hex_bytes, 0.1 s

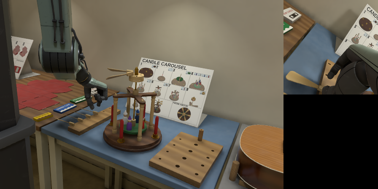R -195 458 1092, 5 100 6, 63 -7 78, 10, tips 19 36 149, 21 76 150, 7 53 89, -13 48 80. Base. Camera 527, 2 34 94, 100 -7 0

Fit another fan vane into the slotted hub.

7FE7F6835800800800EAE800800800800800800800800800800800800800800800
